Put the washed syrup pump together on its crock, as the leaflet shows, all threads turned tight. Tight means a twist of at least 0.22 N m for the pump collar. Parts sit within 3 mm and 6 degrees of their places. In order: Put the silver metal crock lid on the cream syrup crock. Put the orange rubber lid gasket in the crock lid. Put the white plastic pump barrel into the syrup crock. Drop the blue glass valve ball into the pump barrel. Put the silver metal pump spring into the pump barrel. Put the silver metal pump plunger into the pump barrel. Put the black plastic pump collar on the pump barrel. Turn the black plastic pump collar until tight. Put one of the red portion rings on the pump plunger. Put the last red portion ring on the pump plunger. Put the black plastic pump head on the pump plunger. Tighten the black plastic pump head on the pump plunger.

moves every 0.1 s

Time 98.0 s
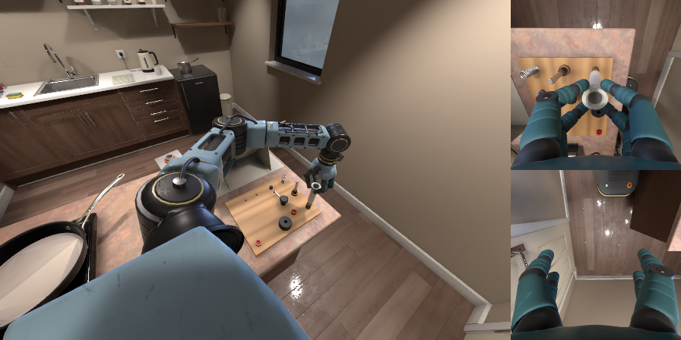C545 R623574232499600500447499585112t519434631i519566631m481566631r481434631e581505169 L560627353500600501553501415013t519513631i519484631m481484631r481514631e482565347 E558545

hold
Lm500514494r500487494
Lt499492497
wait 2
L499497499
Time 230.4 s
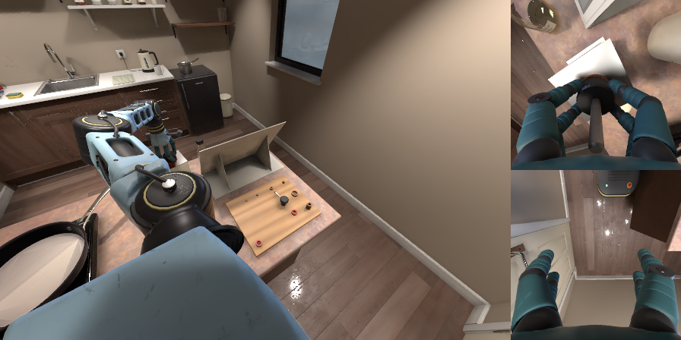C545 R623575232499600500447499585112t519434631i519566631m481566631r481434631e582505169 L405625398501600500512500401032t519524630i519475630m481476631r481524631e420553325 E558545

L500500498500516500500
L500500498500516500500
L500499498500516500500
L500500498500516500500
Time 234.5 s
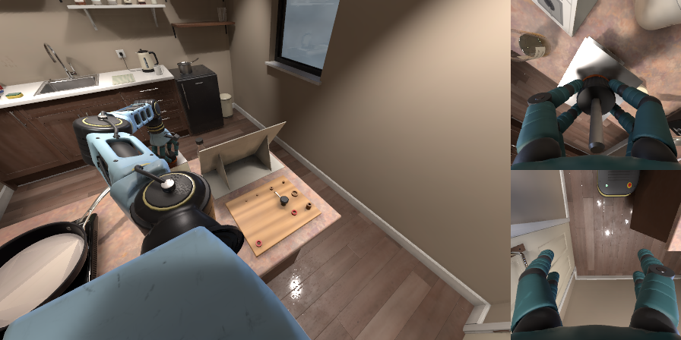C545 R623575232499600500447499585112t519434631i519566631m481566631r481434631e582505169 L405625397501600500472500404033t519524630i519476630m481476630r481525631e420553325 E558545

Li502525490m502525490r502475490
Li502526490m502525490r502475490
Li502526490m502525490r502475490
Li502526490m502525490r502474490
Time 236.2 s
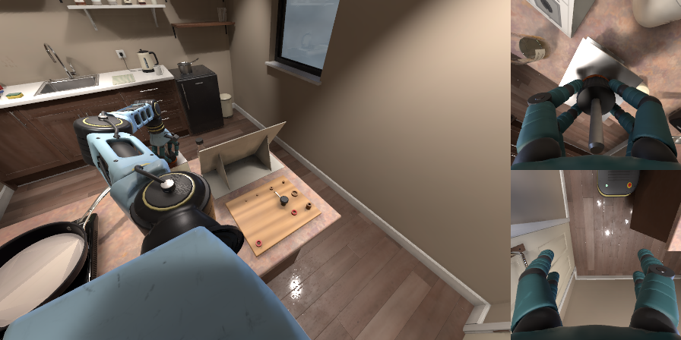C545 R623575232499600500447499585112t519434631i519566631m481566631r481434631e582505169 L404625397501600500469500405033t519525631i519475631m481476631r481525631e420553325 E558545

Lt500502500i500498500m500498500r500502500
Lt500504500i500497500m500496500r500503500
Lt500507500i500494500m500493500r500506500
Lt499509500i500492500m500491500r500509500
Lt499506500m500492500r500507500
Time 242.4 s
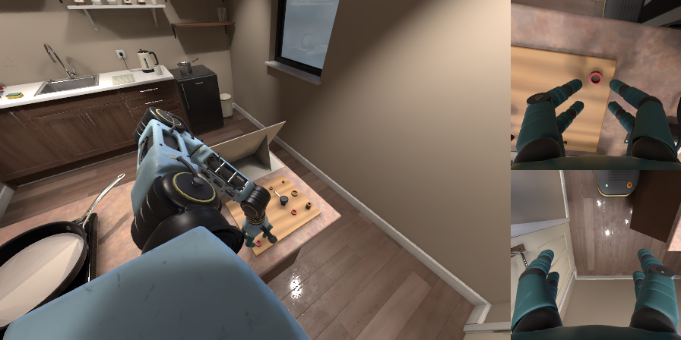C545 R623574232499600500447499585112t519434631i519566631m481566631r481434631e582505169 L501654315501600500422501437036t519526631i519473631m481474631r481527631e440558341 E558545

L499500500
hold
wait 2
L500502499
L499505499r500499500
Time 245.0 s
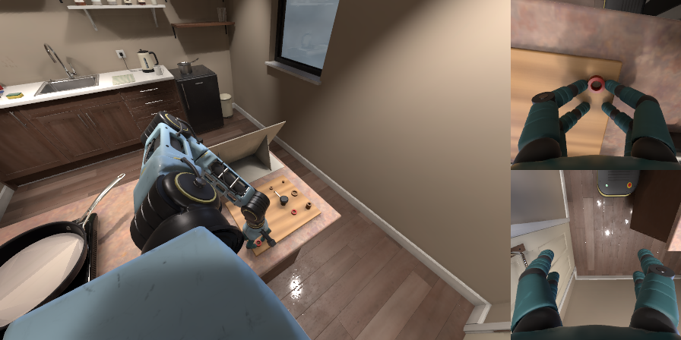C545 R623574232499600500447499585112t519434631i519566631m481566631r481434631e582505169 L501661316501600500422501438023t519520630i519481630m481482630r481518630e443561342 E558545

Lt500505502i500494502
Lt500498501i500502501m500503501r500498501
Lt500497501i500503501m500503501
Lt500496500i500504500m500504500
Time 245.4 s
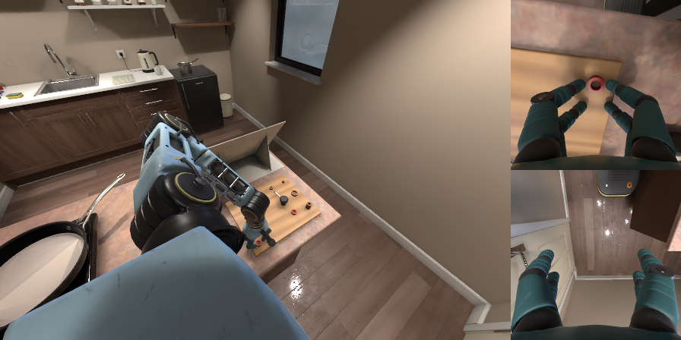C545 R623574232499600500447499585112t519434631i519566631m481566631r481434631e582505169 L501660316502600499422501438027t519521631i519478631m481479631r481520631e443561343 E558545

Lt500495500i500505500m500505500r500495500
Lt500494500i500506500m500505500r500495500
Lt500494500m500505500r500495500
Lt500494499i500507499m500505500r500495500
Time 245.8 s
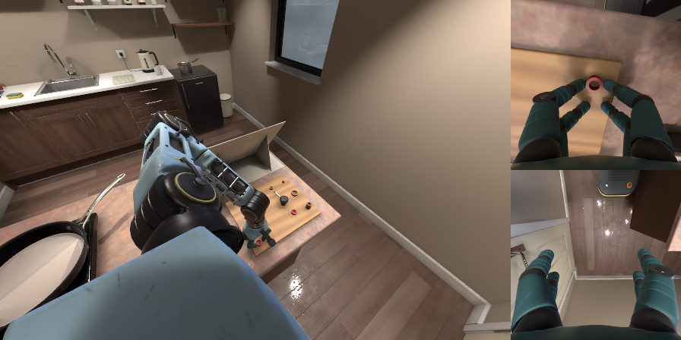C545 R623574232499600500447499585112t519434631i519566631m481566631r481434631e582505169 L501660316502600499422501438022t519517632i519478632m481485631r481515631e442561343 E558545

Lt500493499i500508499m500505500r500495500
Lt500499499i500503499m500505500r500495500
L498502499m500505500r500495500
Lm500505500r500495500
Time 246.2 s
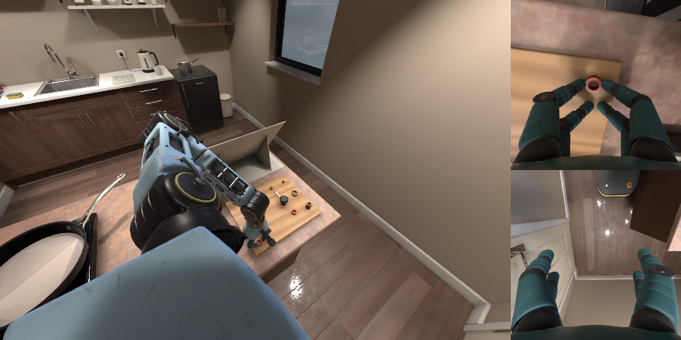C545 R623574232499600500447499585112t519434631i519566631m481566631r481434631e582505169 L501660316502600500422501438020t519515631i519479632m481490631r481509631e442561343 E558545

L498501499i500502499m500505500r500495500
L498499499t500498500i500504499m500502499r500498499
L499497500t500495498i500510497m500506497r500494497
L500493500r500494496
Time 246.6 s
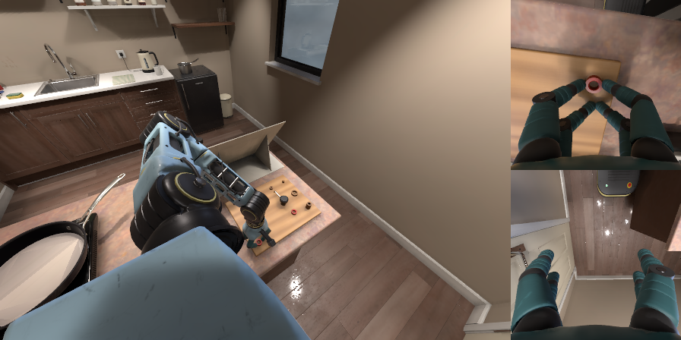C545 R623574232499600500447499585112t519434631i519566631m481566631r481434631e582505169 L500660316501600500422501438020t519515631i519479631m481493631r481507631e442561343 E558545

L500491500t500494498m500506497r500493497
hold
Lr500494498
Li500509498
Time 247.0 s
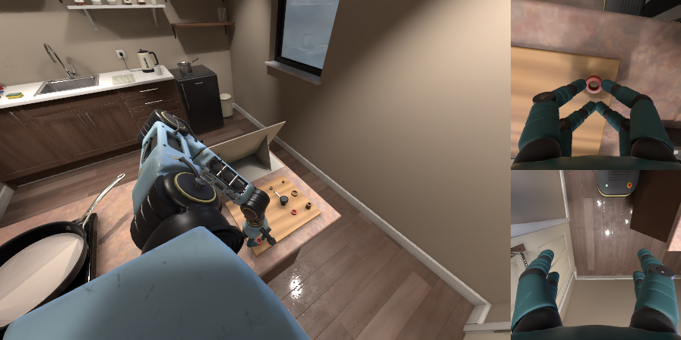C545 R623574232499600500447499585112t519434631i519566631m481566631r481434631e582505169 L501658316501600500422501438019t519515631i519480631m481494630r481506630e442560342 E558545

hold
hold
L500493502
L500486506
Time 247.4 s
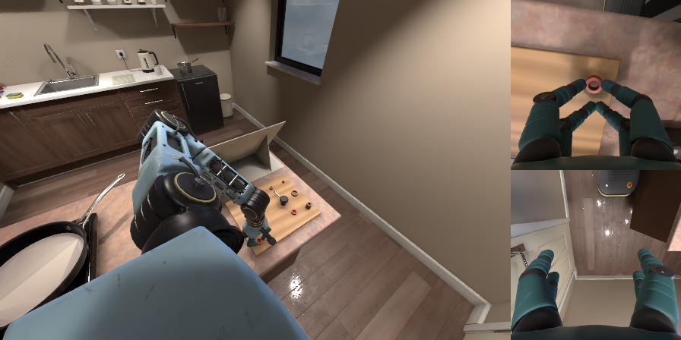C545 R623574232499600500447499585112t519434631i519566631m481566631r481434631e582505169 L501658316501600499422501438019t519515631i519480632m481494630r481506631e441559342 E558545

L502476514500497500500
L504469521500494500500
L505464528500492500500
L504462531500491500500
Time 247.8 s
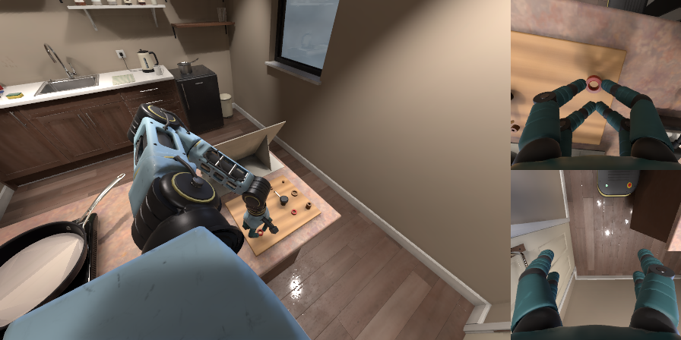C545 R623574232499600500447499585112t519434631i519566631m481566631r481434631e582505169 L502649322502600499425501434019t519515631i519480632m481494630r481506630e437554340 E558545

L502462531500491500500
L498461529500491500500
L493461526500490500500e480487485
L487460524500489500500
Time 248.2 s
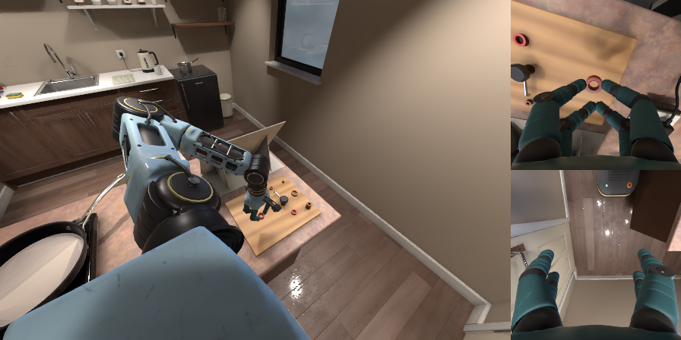C545 R623574232499600500447499585112t519434631i519566631m481566631r481434631e581505169 L502637332502600500432501427019t519515631i519480632m481494630r481506630e432549336 E558545

L483459521500489500500
L481459520500489500500
L480458519500488500500
L480458519500488500500
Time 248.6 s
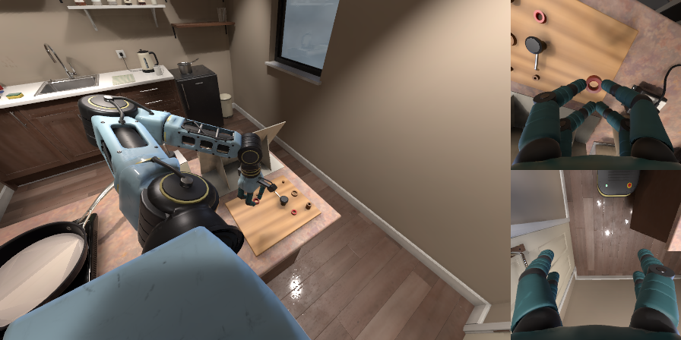C545 R623574232499600500447499585112t519434631i519566631m481566631r481434631e582505169 L497624339502600500441501419019t519515631i519480632m481494630r481506630e424544329 E558545

L480458519500488501500e482495479
L480458519500488501500
L480457518500489501500
L479457518500489500500
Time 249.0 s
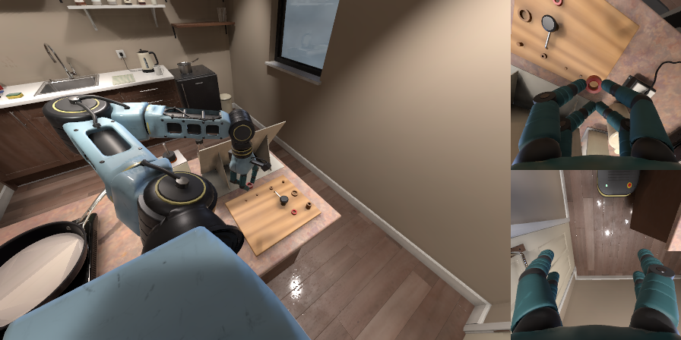C545 R623574232499600500447499585112t519434631i519566631m481566631r481434631e582505169 L491610345502600500452501412019t519515631i519480632m481494630r481506630e418542322 E558545

L479458519500489500500
L478461520500488501500
L475465520500488501500
L470471519500488501500
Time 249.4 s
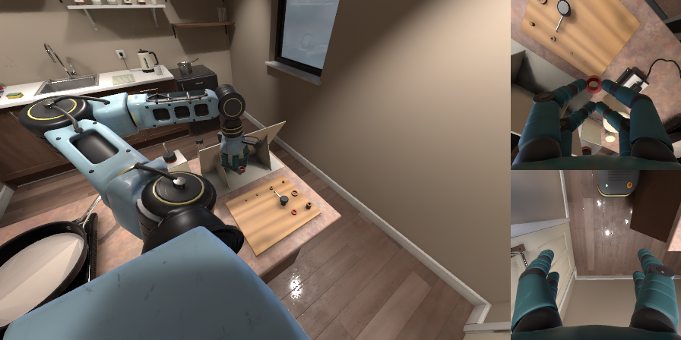C545 R623574232499600500447499585112t519434631i519566631m481566631r481434631e582505169 L485598352502600500464501407019t519515631i519480632m481494630r481506630e415541318 E558545

L464478518500488500500e490499483
L459484518500488500500
L456488517500488500500
L454491517500488501500
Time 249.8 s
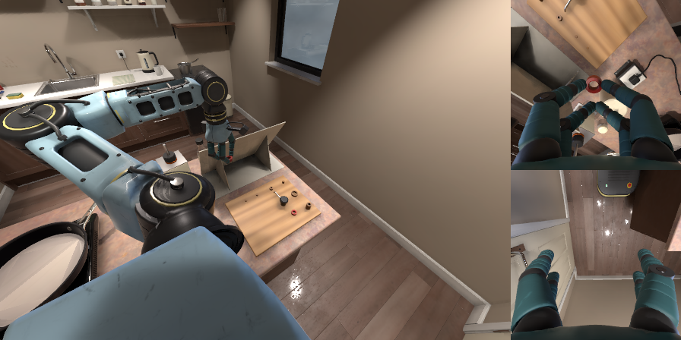C545 R623575232499600500447499585112t519434631i519566631m481566631r481434631e582505169 L473593359502600500476500403019t519514631i519480632m481494630r481506630e412541311 E558545

L453491517500488501500
L453491517500488501500
L452491517500488501500
L452490517501488501500e496500489
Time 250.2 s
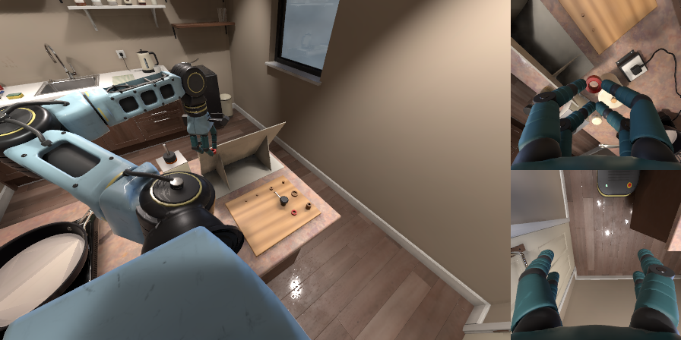C545 R623575232499600500447499585112t519434631i519566631m481566631r481434631e582506169 L459590365502600500489500401019t519514631i519480632m481494630r481506630e409540306 E558545

L453491517501488501500
L454493517501488501500
L455498518500487501500
L455501520500487501500
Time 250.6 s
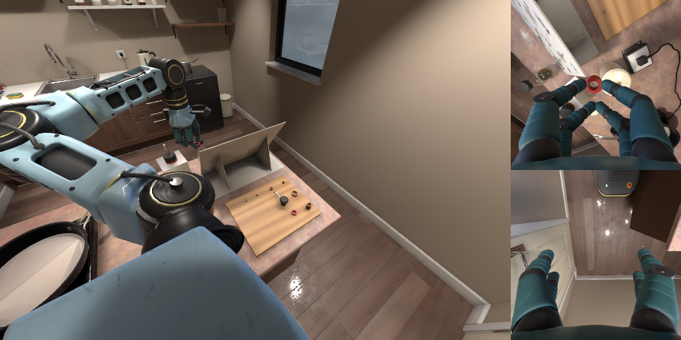C545 R623575232499600500447499585112t519434631i519566631m481566631r481434631e582506169 L444588371502600500503500400019t519514631i519480632m481494630r481506630e409540304 E558545

L455505522501486501500
L456507522501486501500
L456508522501486501500
L456507521501486501500
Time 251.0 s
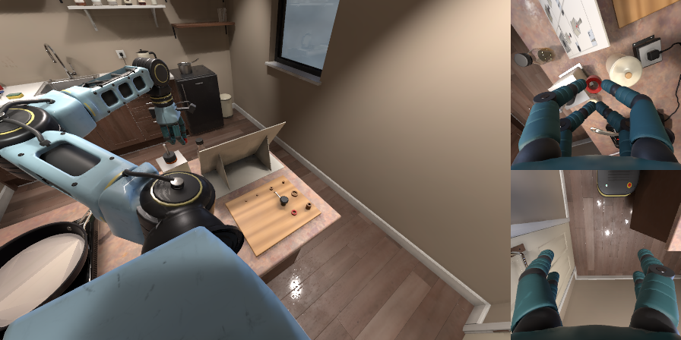C545 R623575232499600500447499585112t519434631i519566631m481566631r481434631e582506169 L430590379502600500518500402019t519514631i519480632m481494630r481506630e409540306 E558545

L457507521501486501500
L458507522501486501500
L458509522501486501500
L459511522501487501500
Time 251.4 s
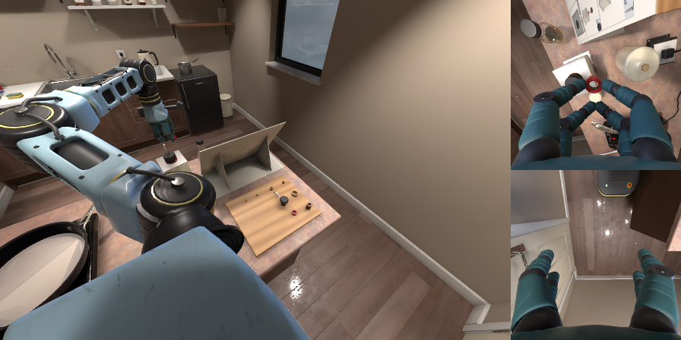C545 R623575232499600500447499585112t519434631i519566631m481566631r481434631e582506169 L417593387502600500533500406018t519514631i519480632m481494630r481506630e412541311 E558545

L460514521501488501500
L462516520501489501500
L468518516501491501500
L476519511501493501500
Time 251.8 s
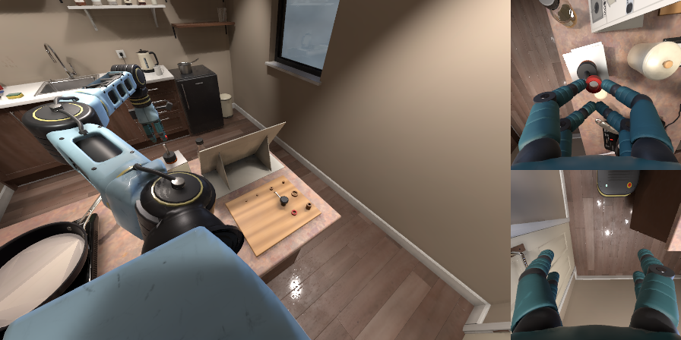C545 R623575232499600500447499585112t519434631i519566631m481566631r481434631e582506169 L405598394502600500545499410018t519514631i519480632m481494630r481506630e416544318 E558545

L485518506
L493516503501497501500
L497511500
hold
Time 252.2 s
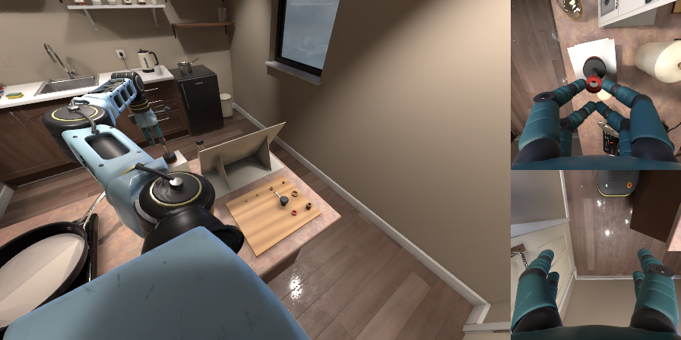C545 R624575232499600500447499585112t519434631i519566631m481566631r481434631e582506169 L401603396502600501548500412018t519514631i519480632m481494630r481506630e417546321 E558545

hold
L500500499
hold
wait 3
L500499497
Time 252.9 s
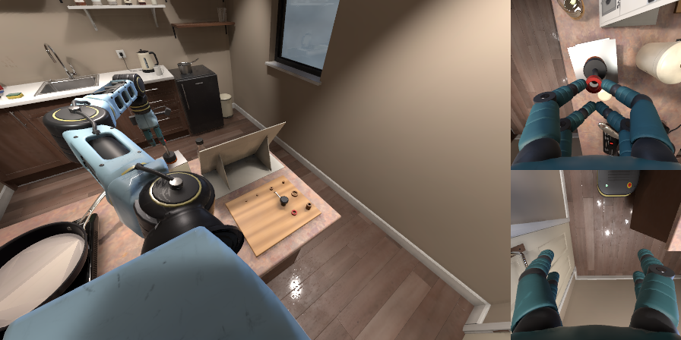C545 R623575232499600500447499585112t519434631i519566631m481566631r481434631e582506169 L401604396501600501549500413018t519514631i519480632m481494630r481506630e417546321 E558545

L500498497
hold
hold
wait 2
L499501498
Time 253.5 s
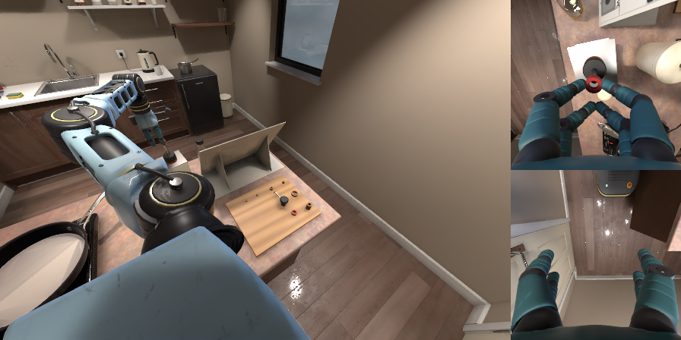C545 R623575232499600500447499585112t519434631i519566631m481566631r481434631e582506169 L401604396501600501549500413018t519514631i519480632m481494630r481506630e417546321 E558545

L499503497
L499505497
L499506498
L499507498t500496499i500510497
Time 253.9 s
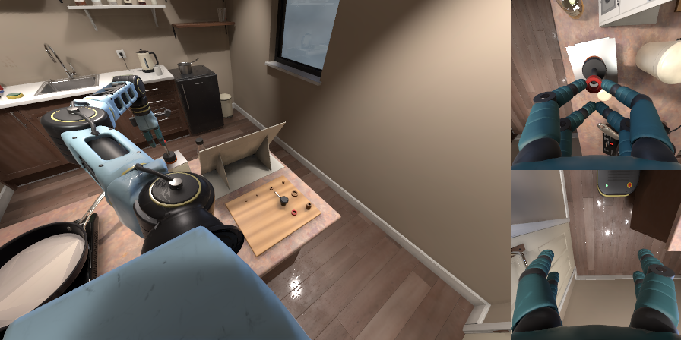C545 R623575232499600500447499585112t519434631i519566631m481566631r481434631e582506169 L401605396501600501549500413018t519514631i519480632m481494630r481506630e417547321 E558545

L499507498
L500507498
L499507498
L499507498
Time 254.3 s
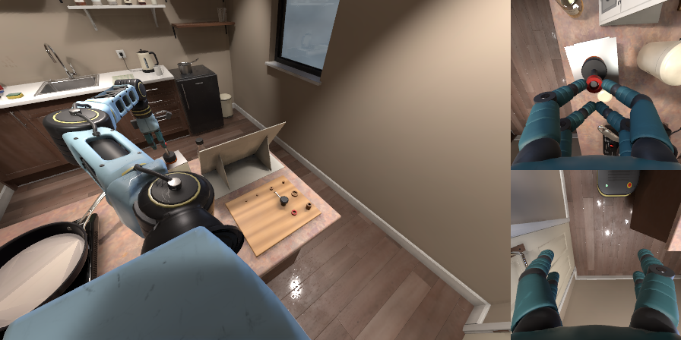C545 R623575232499600500447499585112t519434631i519566631m481566631r481434631e582506169 L401608396501600501549500413018t519515631i519480631m481494630r481506630e417547320 E558545

L499507498
L500506498
L500506499
L500506499
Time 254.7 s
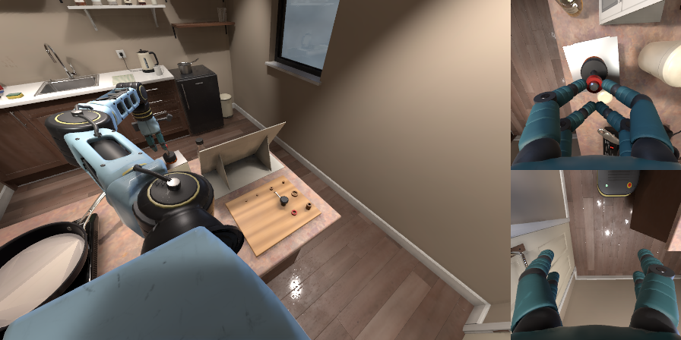C545 R623575232499600500447499585112t519434631i519566631m481566631r481434631e582506169 L401610396501600501549500413018t519515631i519480631m481494630r481506630e417548321 E558545

L500506498
L500506498
L500506498
L500506498
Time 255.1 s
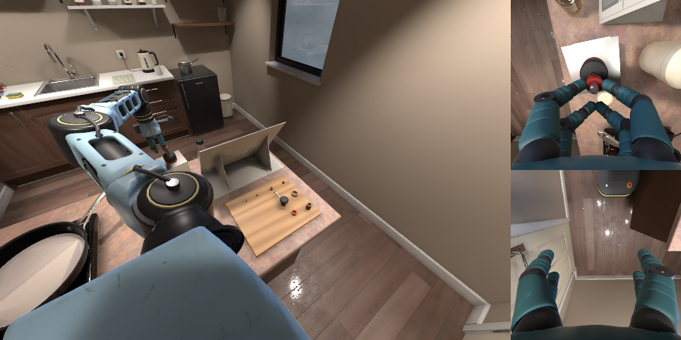C545 R623575232499600500447499585112t519434631i519566631m481566631r481434631e582506169 L401612396501600501549500413018t519515631i519480631m481494630r481506630e417549321 E558545

L499506498
L499506499
L499506499
L500506498
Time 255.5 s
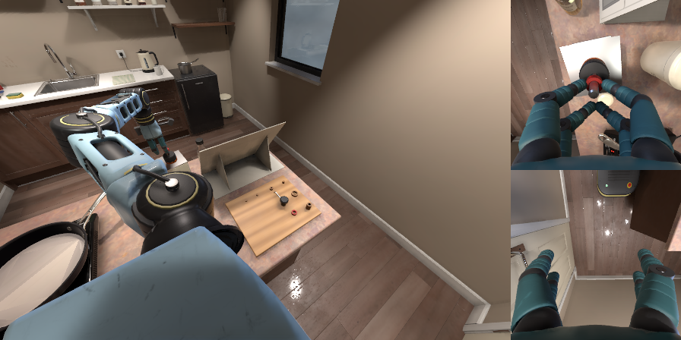C545 R623575232499600500447499585112t519434631i519566631m481566631r481434631e582506169 L401615396501600501549500413018t519515631i519480631m481494630r481506630e417550321 E558545

L500506498
L500506498
L499507498
L499507498
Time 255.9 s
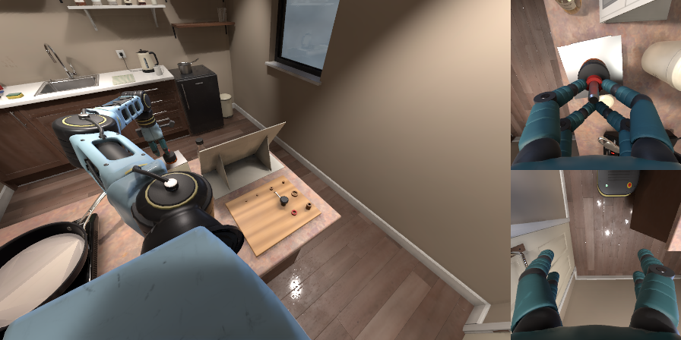C545 R623575232499600500447499585112t519434631i519566631m481566631r481434631e582506169 L401617396501600501549500413018t519515631i519480631m481494630r481506630e417550321 E558545

L500507498
L500506498
L500506498
hold
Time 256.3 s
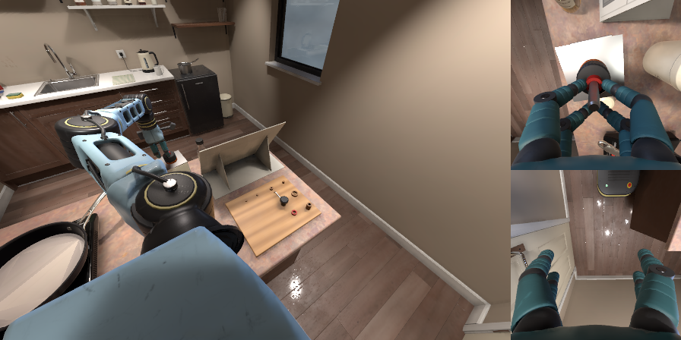C545 R623575232499600500447499585112t519434631i519566631m481566631r481434631e582506169 L401619395501600501549500413018t519515631i519480631m481494630r481506630e417551321 E558545

hold
L500499498
hold
hold
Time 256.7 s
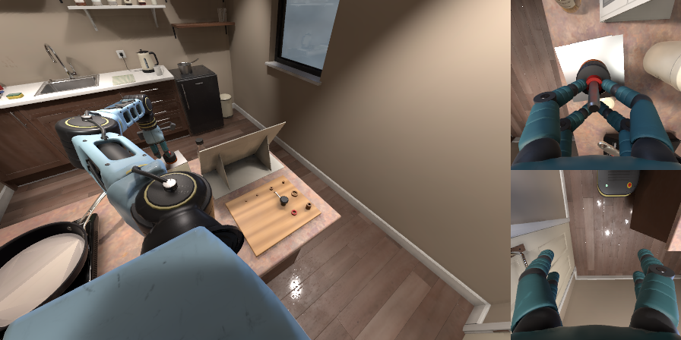C545 R623575232499600500447499585112t519434631i519566631m481566631r481434631e582506169 L401620396501600501549501413018t519515631i519480631m481494630r481506630e417551322 E558545

hold
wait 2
L499499498t500497499i500505499m500503499r500497499
Lt500499500i500501500m500501500r500499500
Lt500502500i500498500m500498500r500502500
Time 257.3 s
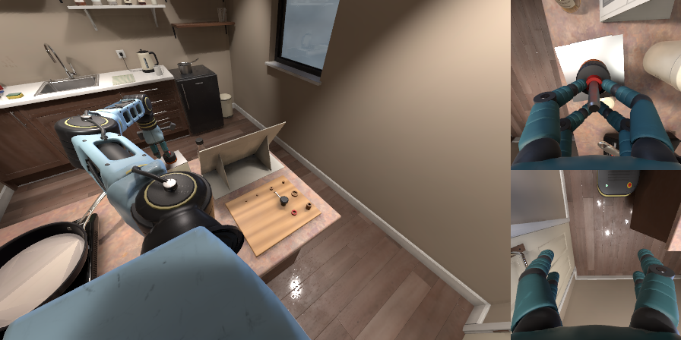C545 R623575232499600500447499585112t519434631i519566631m481566631r481434631e582506169 L401620395501600501549500413019t519515631i519480632m481493631r481506631e417551321 E558545

Lt500504500i500496500m500496500r500504500
Lt500510500i500491500m500486500r500514500
L500499499t500511500i500488499m500483500r500517500
Lt500506500i500487499
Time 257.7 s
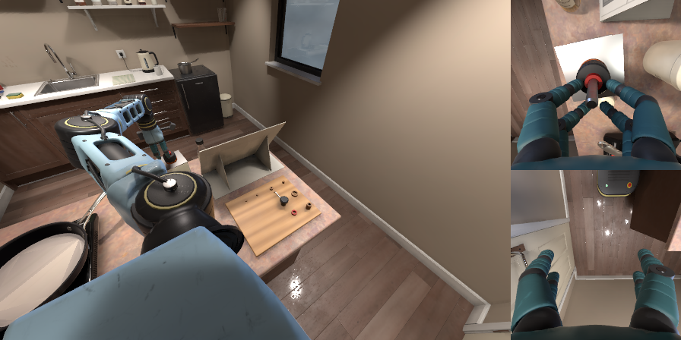C545 R623575232499600500447499585112t519434631i519566631m481566631r481434631e582506169 L401620395501600501549500413030t519522631i519475632m481486631r481513631e417551321 E558545

Li500495499r500509500
Li500503500
Li500508500
hold
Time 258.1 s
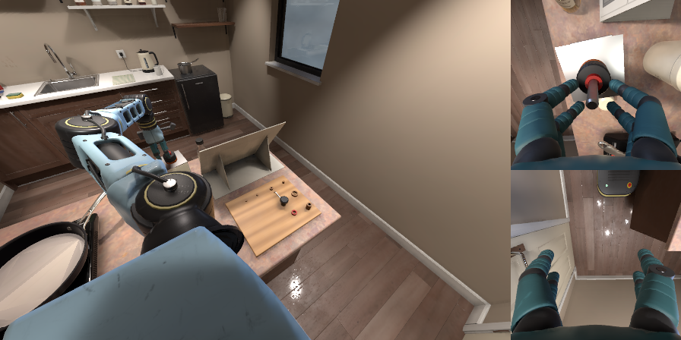C545 R623575232499600500447499585112t519434631i519566631m481566631r481434631e582506169 L401620395501600501549500413039t519526631i519470631m481475631r481525631e417551321 E558545

hold
hold
L499490498
L499481498
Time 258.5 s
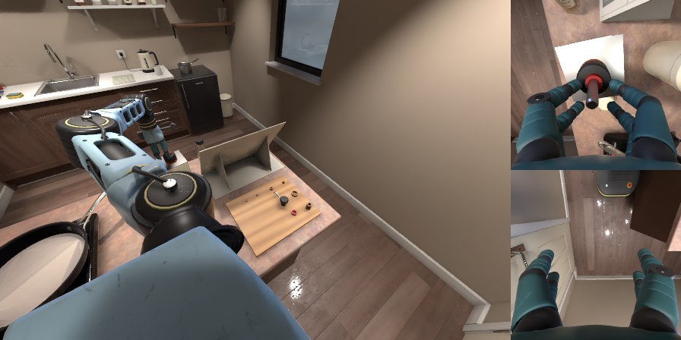C545 R623575232499600500447499585112t519434631i519566631m481566631r481434631e582506169 L401619395501600501549500413035t519526631i519474631m481475631r481525631e417551321 E558545

L500467498
L502457498
L508453495500499500500
L517454491500498500500
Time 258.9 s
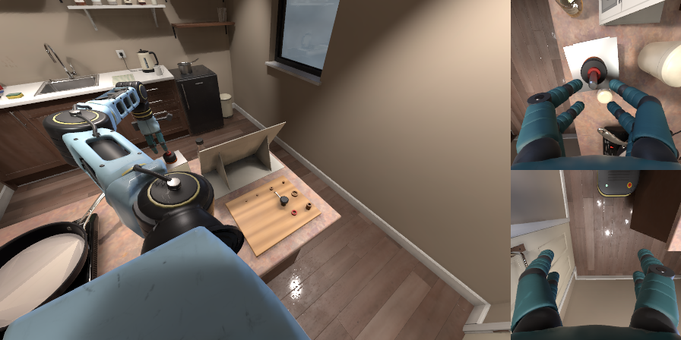C545 R624575232499600500447499585112t519434631i519566631m481566631r481434631e582506169 L401609395501600501549501413035t519526631i519474631m481475631r481525631e416547320 E558545

L529461486500496500500
L539468482500494500500
L545475478499493500500
L548480475499492500500
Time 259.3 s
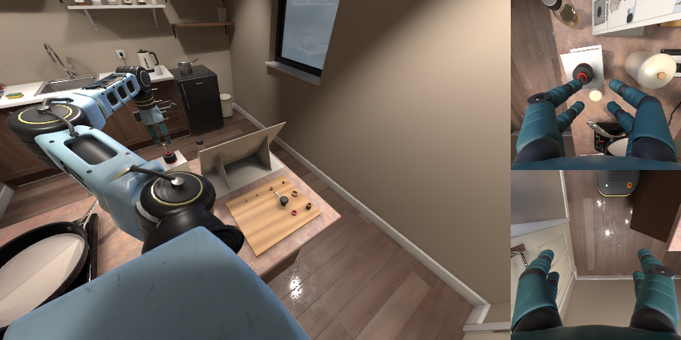C545 R624575232499600500447499585112t519434631i519566631m481566631r481434631e582506169 L412596391500600502554501416035t519526631i519474631m481475631r481525631e413542313 E558545

L550485473499491500500
L551488472500490499500
L551491471500489499500
L551493470499489499500
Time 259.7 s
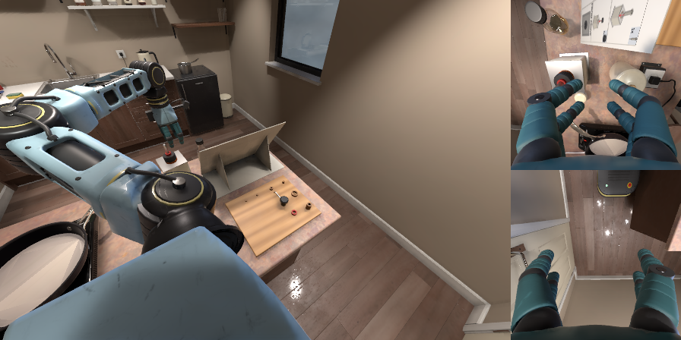C545 R623575232499600500447499585112t519434631i519566631m481566631r481434631e582506169 L428592383500600502562502422035t519526631i519474631m481475631r481525631e410539307 E558545

L552494469499488499500
L552495469499488499500
L553497471499489499500
L554500474499490499500
